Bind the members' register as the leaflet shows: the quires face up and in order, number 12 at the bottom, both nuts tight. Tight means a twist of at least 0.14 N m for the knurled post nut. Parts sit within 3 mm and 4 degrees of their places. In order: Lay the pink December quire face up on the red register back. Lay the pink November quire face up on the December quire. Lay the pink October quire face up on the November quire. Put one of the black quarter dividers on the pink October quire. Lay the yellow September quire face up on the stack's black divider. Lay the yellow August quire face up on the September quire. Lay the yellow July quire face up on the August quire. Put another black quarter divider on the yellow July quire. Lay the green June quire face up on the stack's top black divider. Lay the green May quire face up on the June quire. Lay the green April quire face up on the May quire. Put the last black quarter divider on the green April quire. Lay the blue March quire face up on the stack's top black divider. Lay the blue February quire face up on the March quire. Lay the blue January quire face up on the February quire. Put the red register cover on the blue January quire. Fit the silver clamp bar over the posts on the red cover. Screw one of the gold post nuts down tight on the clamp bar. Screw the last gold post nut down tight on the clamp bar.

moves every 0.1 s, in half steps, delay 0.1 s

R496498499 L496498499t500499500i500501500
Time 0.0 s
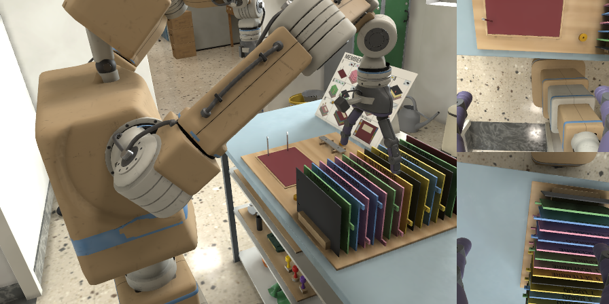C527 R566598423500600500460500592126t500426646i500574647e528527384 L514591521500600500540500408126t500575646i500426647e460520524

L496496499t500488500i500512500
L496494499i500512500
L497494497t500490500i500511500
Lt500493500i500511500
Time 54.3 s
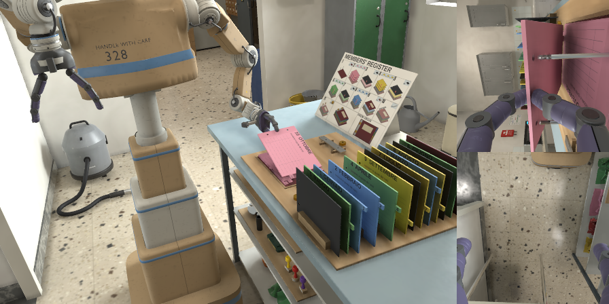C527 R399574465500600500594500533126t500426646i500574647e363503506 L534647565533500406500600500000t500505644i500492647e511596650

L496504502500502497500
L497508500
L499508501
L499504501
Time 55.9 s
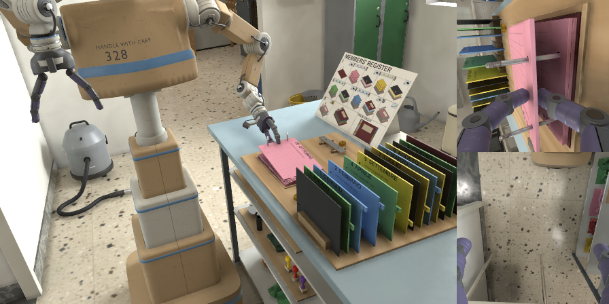C527 R399574464500600500594500533126t500426646i500574647e363503506 L534659563529544415487590542004t500510644i500489647e526584650

L495504511519500506500t500498499
L491500524i500501499
L487494532t500497499
L483486530
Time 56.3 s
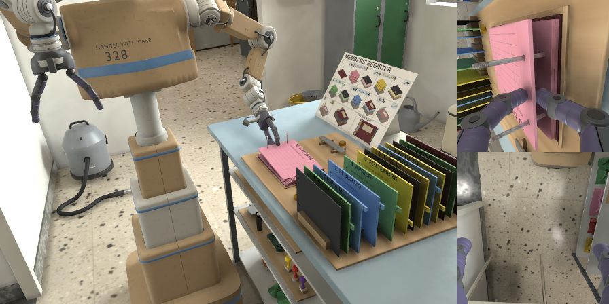C527 R399574464500600500594500533126t500426646i500574647e363503506 L533660566527555421483584552005t500510644i500488647e531578649

L481466526500504494500i500500499
L479444522501508487500t500501501i500499500
L486426509503516473500t500503502
L496420493504524460500t500504502
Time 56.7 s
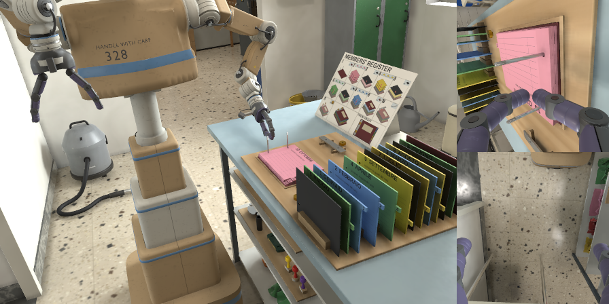C527 R399574465500600500594500533126t500426646i500574647e363503506 L529652571527554420491584553003t500508644i500489646e533573651

L505426466507530454500
L512440440508530453500
L516456413511528453500
L515470396514528456500
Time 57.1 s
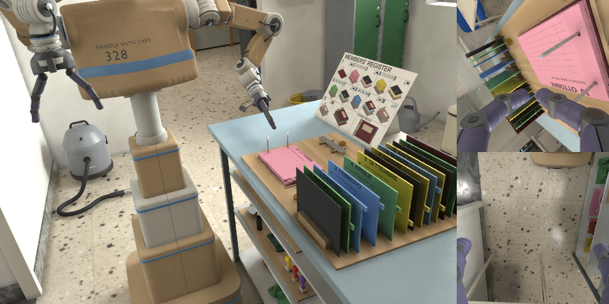C527 R399574464500600500594500533126t500426646i500574647e363503506 L532638560527550418533575557007t500511646i500488647e540565645

L515486382514528459500
L513498375517528461500e503546450
L510508375519526463500e498558438
L507512375519524465500
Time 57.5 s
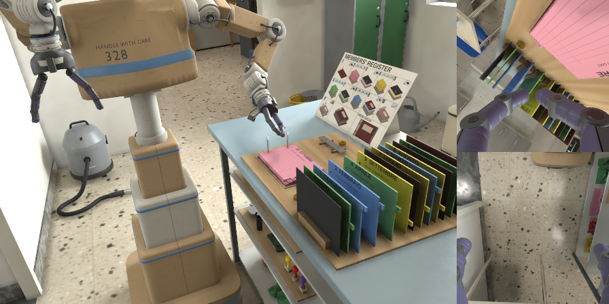C527 R399574464500600500594500533126t500426646i500574647e363503506 L535637537527551418561557556007t500511646i500488647e540572639

L504520375520524467500
L501524373522526468500
L499528376524528468500
L496530378524528468500
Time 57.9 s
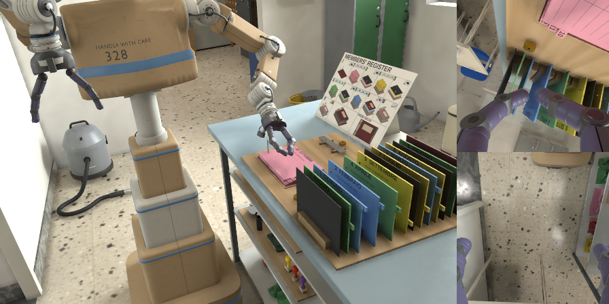C527 R399574464500600500594500533126t500426646i500574647e363503506 L537642510526556421581531549007t500511646i500488647e536586622

L492530386523528470500
L488528399522524474500
L485520423516520480500
L483510445511514485500
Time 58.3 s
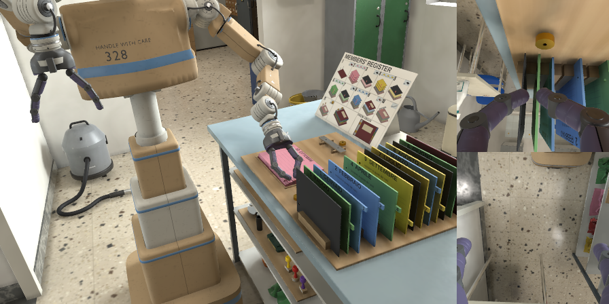C527 R399574464500600500594500533126t500426646i500574647e363503506 L536649487525563426593506536007t500511646i500488647e530592598

L486504474507506493500
hold
L497498503500500500500
hold
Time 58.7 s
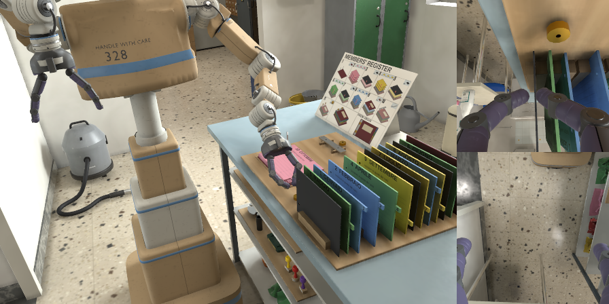C527 R399574464500600500594500533126t500426646i500574647e363503506 L534650481524564427595500532007t500511646i500488647e527592589

hold
hold
hold
L504496490
L509496478
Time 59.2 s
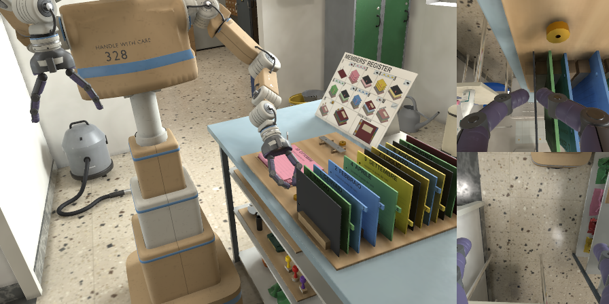C527 R399574464500600500594500533126t500426646i500574647e363503506 L534651481524564427595500532007t500511646i500488647e527592589

L510496471
L508496474
L505494477
L504494481
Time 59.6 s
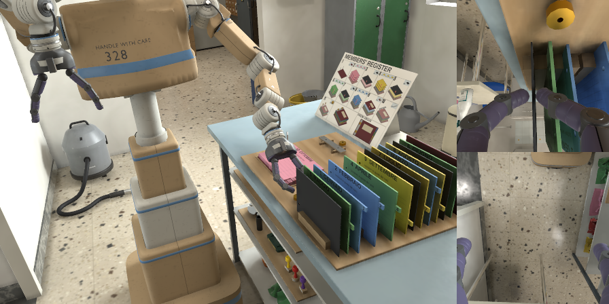C527 R399574464500600500594500533126t500426646i500574647e363503506 L537651475524564427595500532007t500511646i500488647e525591584

L502494486
L503496491
L501496496
L500496500t500502501
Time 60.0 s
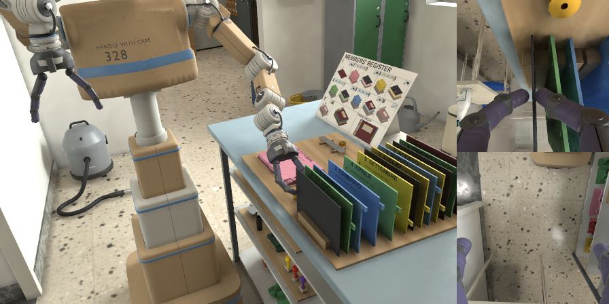C527 R398574464500600500594500533126t500426646i500574647e363503506 L537650472524564427595500532006t500510645i500488647e524591580

hold
Lt500503501
Lt500503501
hold
Lt500497501i500505500
hold
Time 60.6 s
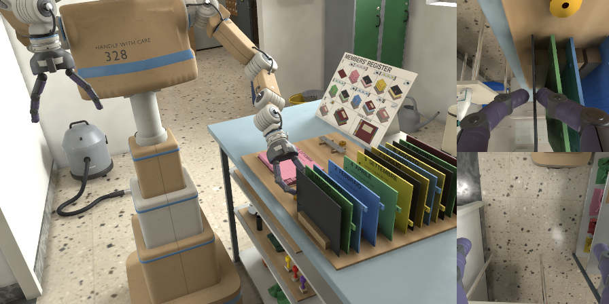C527 R398574464500600500594500533126t500426646i500574647e363503506 L537650472524564427595500532007t500511646i500488647e524591580

Lt500496500i500505500
Lt500499499i500502499
Lt500488494i500517491
Lt500480488i500530481
L499494504t500485492i500522488
L497478506t500488494i500519490
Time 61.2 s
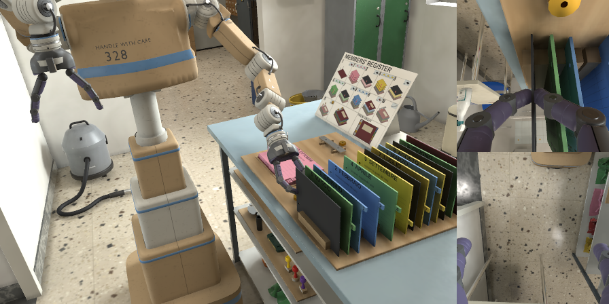C527 R399574464500600500594500533126t500426646i500574647e363503506 L538650472524564427595500532000t500507645i500494646e524591580

L496458507
L493436510
L493416513
L495402514t500485492i500523487
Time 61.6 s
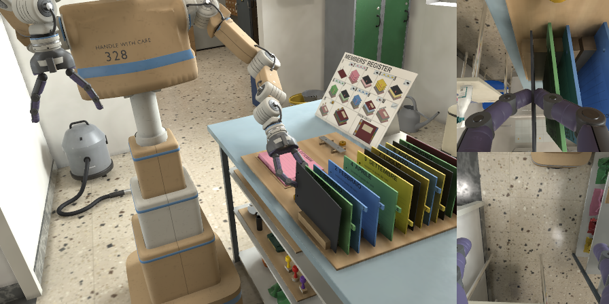C527 R399574464500600500594500533126t500426646i500574647e363503506 L537643473524564427595500532000t500507645i500494646e527589582

L495390514t500482490i500527483
L495390514t500480488i500529481
L492388517t500479487i500530479
L484398526499500507500t500477485i500533475e517472488
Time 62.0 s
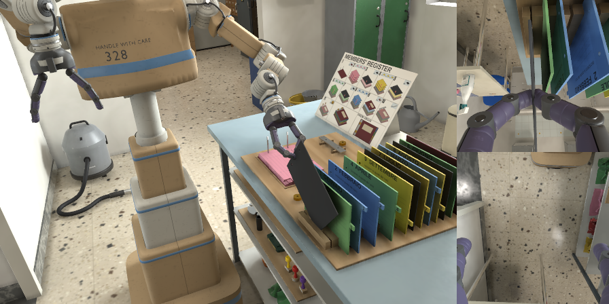C527 R399574464500600500594500533126t500426646i500574647e363503506 L536622476524564427595500532000t500504644i500497644e532584584

L476420535495500514500t500476484i500535473
L472444542489500523500
L470466546487500532500
L470480549486500536500
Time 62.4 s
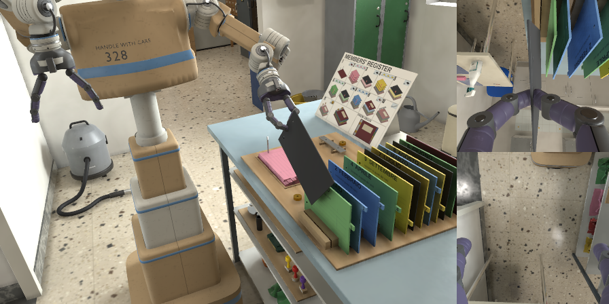C527 R399574464500600500594500533126t500426646i500574647e363503506 L532605483519562424594510532000t500504644i500496644e536581586

L470486549484500537500
L472492553484498537500
L474496557484498537500
L475502564483498536500i500537471
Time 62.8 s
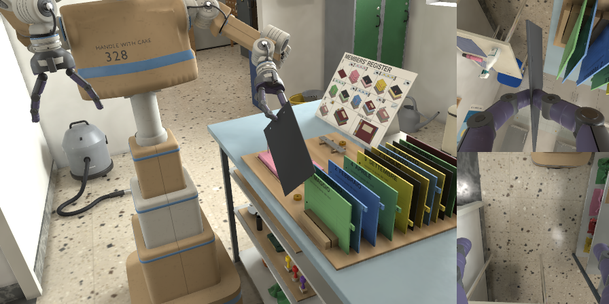C527 R399574464500600500594500533126t500426646i500574647e363503506 L527602493504557418588537530000t500504644i500495645e539583600

L477506569483496536500
L481512573483494536500
L486518577484494534500
L489526585484492534500i500539469
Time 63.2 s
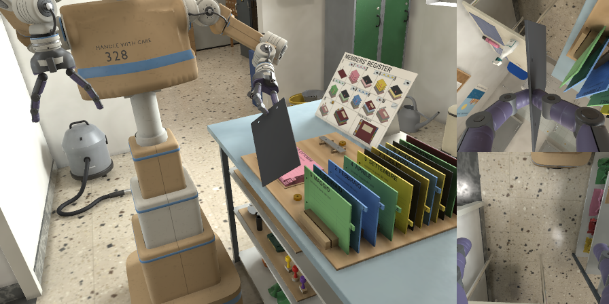C527 R399574464500600500594500533126t500426646i500574647e363503506 L522604506493546412574562527000t500505644i500494646e537585622

L492532588484490534500
L497540593483488533500
L502544595483486533500
L506550596484484532500
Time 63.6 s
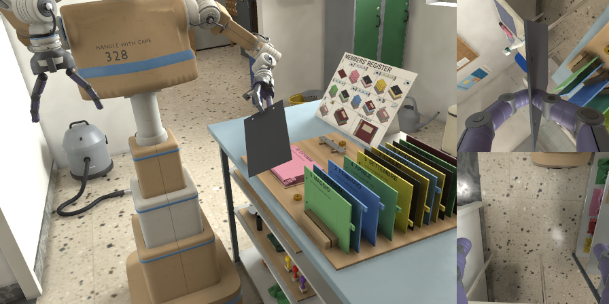C527 R399574465500600500594500533126t500426646i500574647e363503506 L520611525489534407554581523000t500505644i500493646e525588646

L510556597483484530500
L514560593481484529500
L516562589481482529500
L517562584481482529500
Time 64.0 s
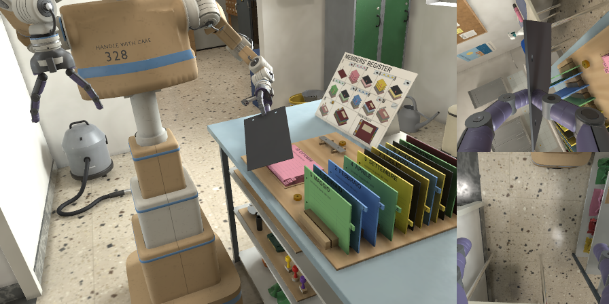C527 R398574465500600500594500533126t500426646i500574647e363503506 L523622545494520402532593517000t500505644i500493646e506588662

L517558576481482529500t500476485
L518558569481482526500
L520556557482484525500
L521544536486488517500
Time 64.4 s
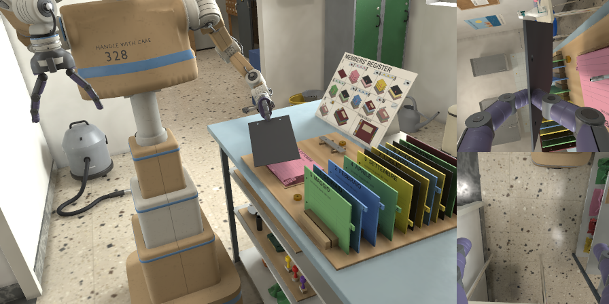C527 R399574465500600500594500533126t500426646i500574647e364503506 L528635561504507400510599507000t500505644i500493646e494591665

L518532516491492513500i500541468
L510518507
L503504503499498501500t500481489i500536474
Lt500487494i500529482
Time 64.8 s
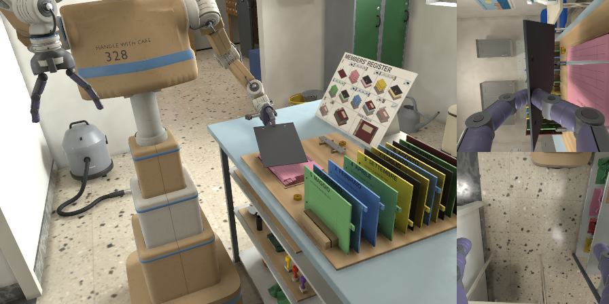C527 R399574464500600500594500533126t500426646i500574647e364503506 L532642566510500400500600500000t500505644i500493646e493595661

Lt500492497i500522488
L497498500500498500500t500491496
L499502499500492500500
L500506497499484499500
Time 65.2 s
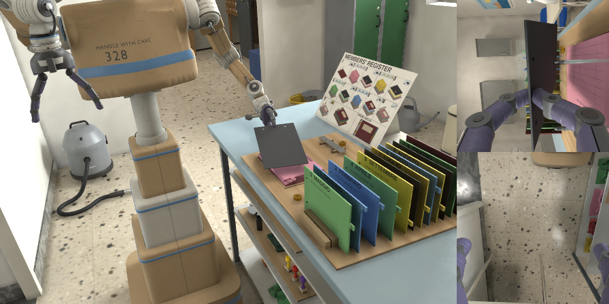C527 R399574465500600500594500533126t500426646i500574647e364503506 L532643566511500401500600500000t500506645i500493646e492595661

L501510496499478499500
L501512496500476500500
L501512496500476500500
L501510496500480500500
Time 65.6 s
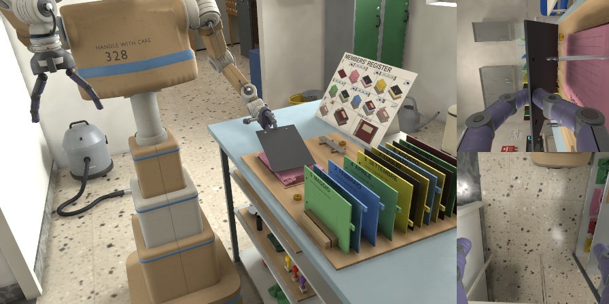C527 R398574465500600500594500533126t500426646i500574647e364503506 L533645565525500403500600500000t500506645i500493646e485599658

L500504497500488500500
hold
hold
hold
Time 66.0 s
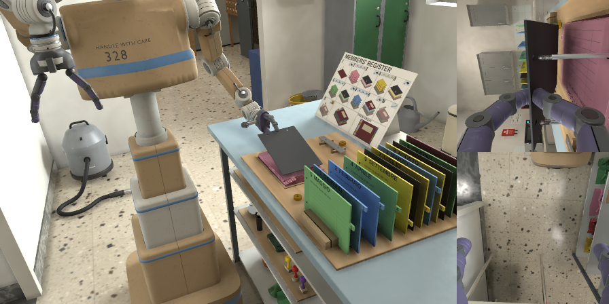C527 R398574464500600500594500533126t500426646i500574647e364503506 L534647564534500406500600500000t500506645i500493646e480601656

L497500503
L497502503
L496504502
L497506500
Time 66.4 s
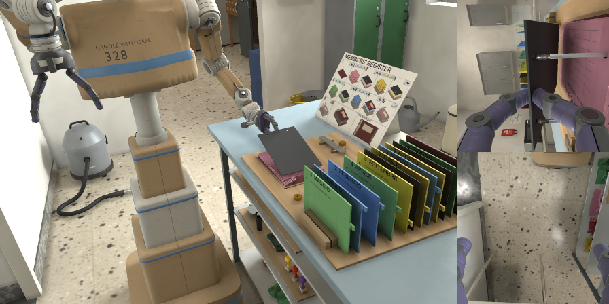C527 R398574465500600500594500533126t500426646i500574647e364503506 L534647565534500406500600500000t500506645i500493646e480601656

L499506501
L499504501
Li500523487
hold
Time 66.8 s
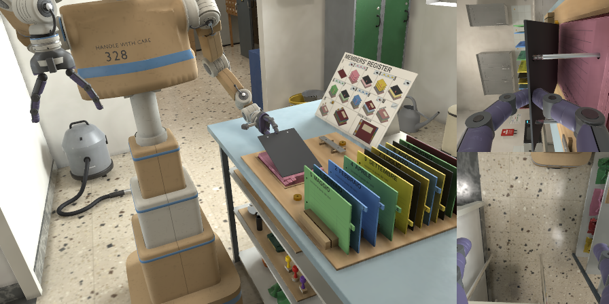C527 R399574464500600500594500533126t500426646i500574647e364503506 L534649565534500406500600500000t500506645i500493646e480601655

hold
L497510500504500501500t500495498i500512494
L497522500510500504500t500499500i500501500
L499520499521500506500t500502500i500498500
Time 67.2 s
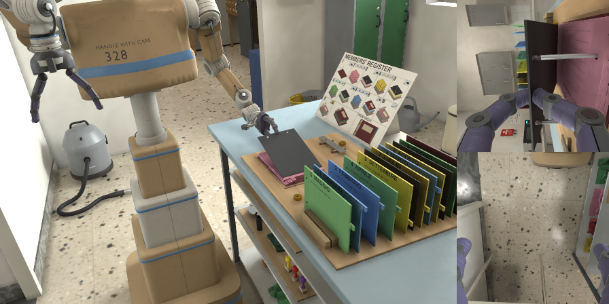C527 R398574465500600500594500533126t500426646i500574647e364503506 L533650565534502406499600501000t500507645i500493646e480602655

L500514497531500510500t500503500i500497500
L501510496536500512500
L500508497536500512500
L500508497536500512500
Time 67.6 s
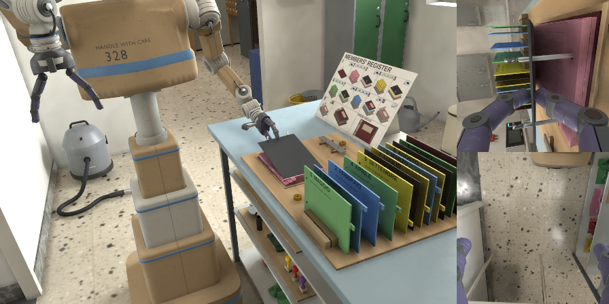C527 R398574465500600500594500533126t500426646i500574647e364503506 L534655564532525409492597524004t500510645i500490647e481598660

L500508497534500513500
L499510499533500512500
L497508503530500509500
L493504513519500506500
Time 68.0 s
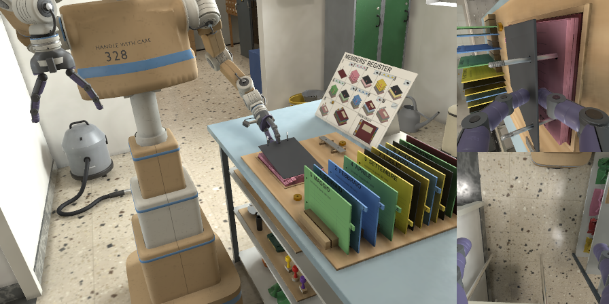C527 R399574465500600500594500533126t500426646i500574647e364503506 L534658563530547417485588544005t500510645i500489647e484596661

L491498524
L488492530
L490484529
L497466524500502497500
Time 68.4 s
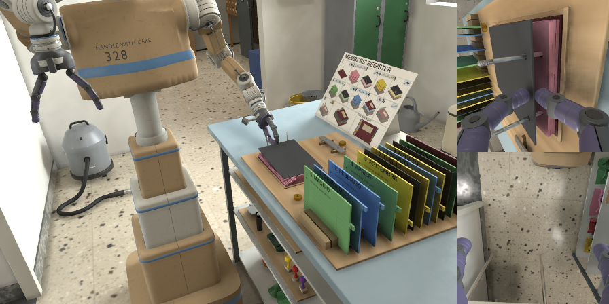C527 R399574465500600500594500533126t500426646i500574647e364503506 L533659568528555421482584552005t500510645i500489647e485593664

L505446515503504494500t500501500
L517422499511510488500e529468522
L532404481515516481500e563464515
L544404456522524474500t500501501e607468496
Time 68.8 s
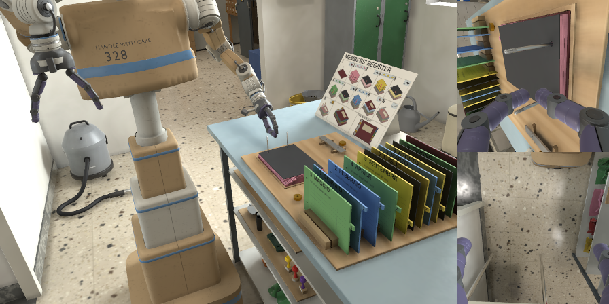C527 R398574465500600500594500533126t500426646i500574647e364503506 L534648570528556422487582555005t500511645i500489647e486587669

L555414436526530469500
L561432420526532467500
L564446409524534465500
L562466402523536464500
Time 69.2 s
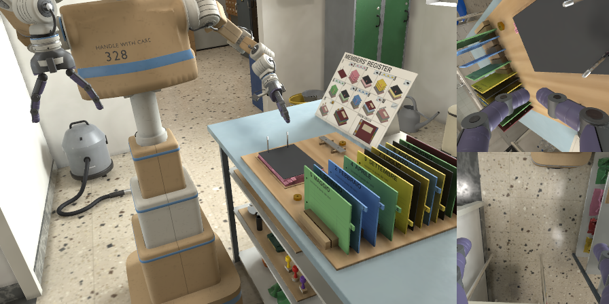C527 R399574465500600500594500533126t500426646i500574647e364503506 L545631558525564427516571568006t500512646i500489647e513580664

L559482402520538464500
L554502408517538464500
L551516413516538463500
L547528423513538463500
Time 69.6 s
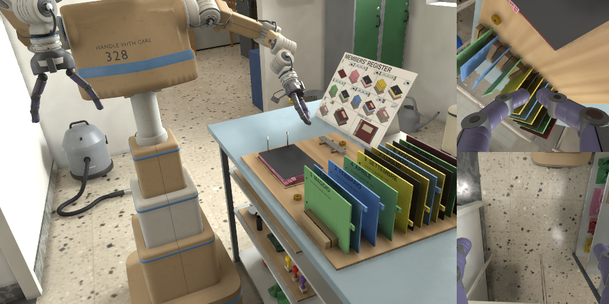C527 R399574464500600500594500533126t500426646i500574647e363503506 L558628537524568431551552568006t500512646i500489647e538573642

L540538431511538461500
L529548440509538462500
L522554447507538460500
L518554457506536462500
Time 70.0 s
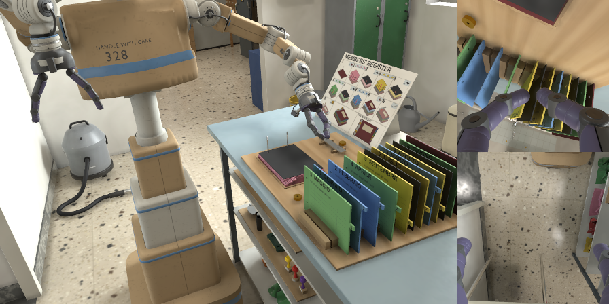C527 R399574464500600500594500533126t500426646i500574647e363503506 L568636522524568430579528554006t500512646i500489647e541578626

L515552470505532466500
L514546485503524473500
L513538495502516480500
L506522500501508490500
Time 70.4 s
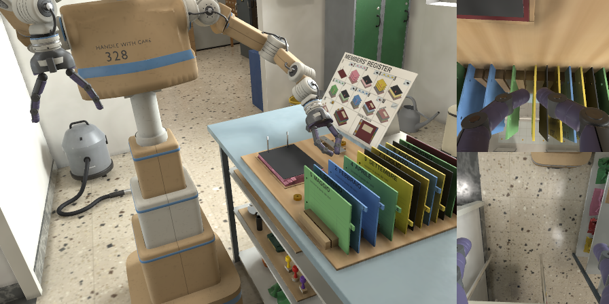C527 R399574464500600500594500533126t500426646i500574647e363503506 L574647515524565428593505535006t500512646i500489647e539584617

hold
hold
hold
hold
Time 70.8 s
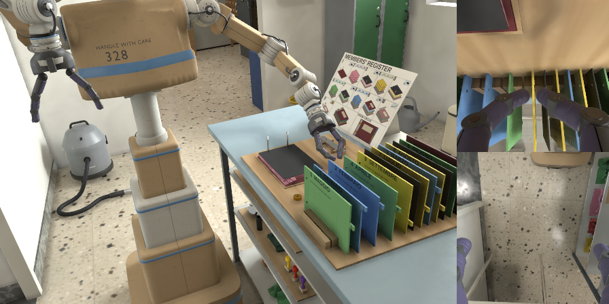C527 R399574464500600500594500533126t500426646i500574647e363503506 L575650515524564427595500532006t500512646i500489647e538585616

hold
B502500500
B510500500
B520500500
